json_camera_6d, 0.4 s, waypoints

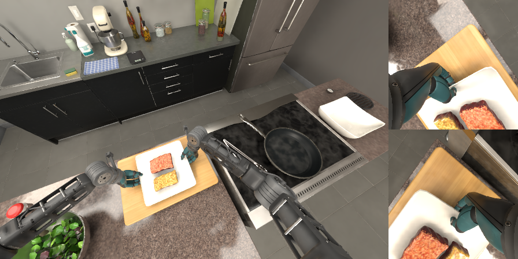R -72 166 728, -71 62 32, 57 25 78, 0, tips 17 53 117, 21 65 125, 4 68 125, -12 72 122. L -277 238 683, 74 8 67, 54 -66 -52, 0, tips 18 -53 118, 22 -63 124, 4 -66 126, -13 -70 122. Base. Head -3 58. Camera 764, 0 -52 -85
{"right": {"position": [-0.072, 0.166, 0.728], "rotation": [-0.405, -0.740, 0.536, 0.571, 0.253, 0.781], "gripper": 0.000, "thumb": [0.017, 0.053, 0.117], "index": [0.021, 0.065, 0.125], "middle": [0.004, 0.068, 0.125], "ring": [-0.012, 0.072, 0.122]}, "left": {"position": [-0.277, 0.238, 0.683], "rotation": [-0.404, -0.745, 0.531, 0.540, -0.663, -0.519], "gripper": 0.000, "thumb": [0.018, -0.053, 0.118], "index": [0.022, -0.063, 0.124], "middle": [0.004, -0.066, 0.126], "ring": [-0.013, -0.070, 0.122]}, "base": [0.000, 0.000, 0.000], "head": [-0.045, 1.019]}

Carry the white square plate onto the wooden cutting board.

{"right": {"position": [-0.073, 0.162, 0.725], "rotation": [-0.399, -0.777, 0.486, 0.551, 0.220, 0.805], "gripper": 0.003, "thumb": [0.016, 0.051, 0.118], "index": [0.021, 0.067, 0.124], "middle": [0.004, 0.070, 0.125], "ring": [-0.012, 0.074, 0.121]}, "left": {"position": [-0.276, 0.235, 0.679], "rotation": [-0.402, -0.778, 0.482, 0.557, -0.626, -0.546], "gripper": 0.001, "thumb": [0.018, -0.051, 0.119], "index": [0.022, -0.065, 0.125], "middle": [0.004, -0.068, 0.125], "ring": [-0.013, -0.072, 0.121]}, "base": [0.000, 0.000, 0.000], "head": [-0.044, 1.019]}
